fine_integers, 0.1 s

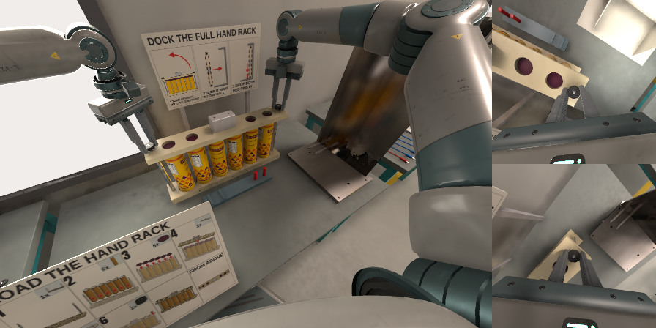R 740 -284 285, 0 0 -100, -61 -79 0, 29. L 582 203 284, 0 0 -100, -79 61 0, 29. Base. Camera 135 -17 624, 66 -14 -73, -21 -98 0
74023,-28444,28461,-29726,10114,2,2868,58223,20258,28360,13902,-28127,-12,2878,0,0,0

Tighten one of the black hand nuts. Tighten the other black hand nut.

73972,-28429,28455,-25049,19079,-5,1463,58263,20332,28383,4128,-31163,49,1465,3,6,-3
